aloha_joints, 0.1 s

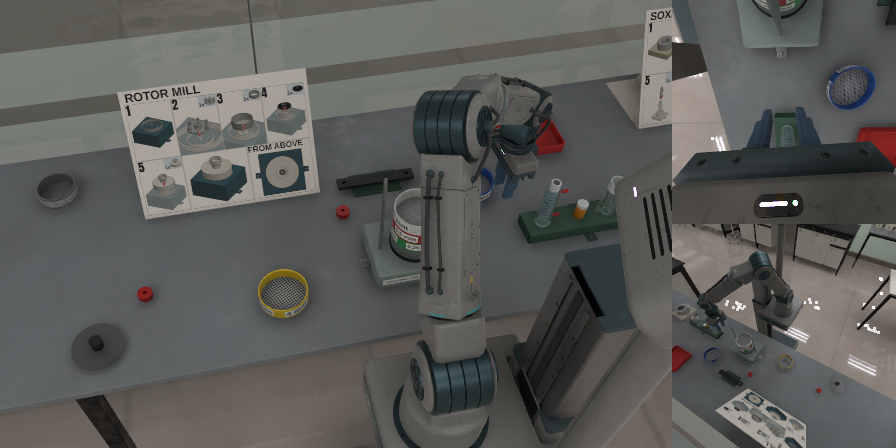R joints 91 33 -41 102 26 56 33, -200 -427 189, 0 1 -100, 7 -100 -1, 30. Torso joints 530. Base. Camera 333 424 1238, -13 -61 -78, -98 20 0
[1.581, 0.571, -0.721, 1.780, 0.446, 0.969, 0.582, 0.27, 0.530, 0.000, 0.000, 0.000]

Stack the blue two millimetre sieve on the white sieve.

[1.622, 0.666, -0.679, 1.673, 0.496, 0.981, 0.579, 0.27, 0.530, 0.000, 0.000, 0.000]
